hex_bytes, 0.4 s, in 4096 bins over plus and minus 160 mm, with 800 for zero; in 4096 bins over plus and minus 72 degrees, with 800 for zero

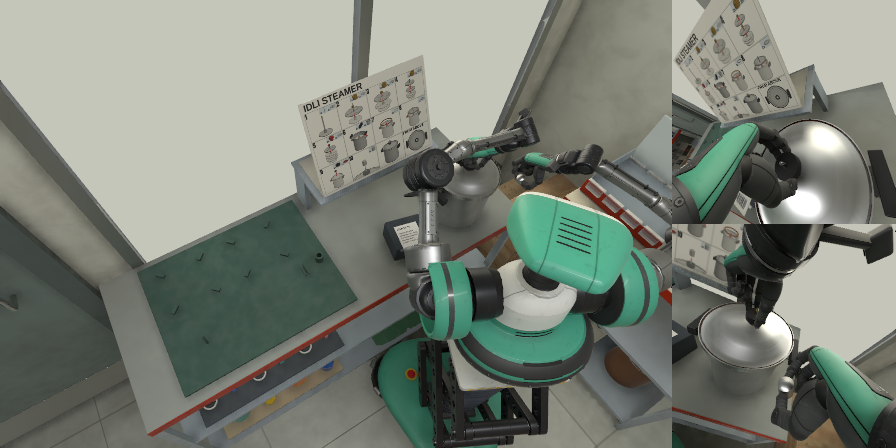R 559 1045 819, -24 97 -10, -41 0 91, 8, tips 18 30 107, 18 62 108, 6 45 63, -10 43 56, -22 42 51. L 414 1022 876, 0 100 1, 90 0 -43, 33, tips 14 -23 124, 24 -71 125, 6 -70 125, -9 -40 59, -21 -40 54. Base. Camera 1252, 0 84 54, 100 0 0

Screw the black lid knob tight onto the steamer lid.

800800800800800800FFF8008008008008008008008008008008008008008008007FC7FE8077FD800D58CF38068108068017F180B8007ED8077FB7F37DF7FC7F27E2800800800
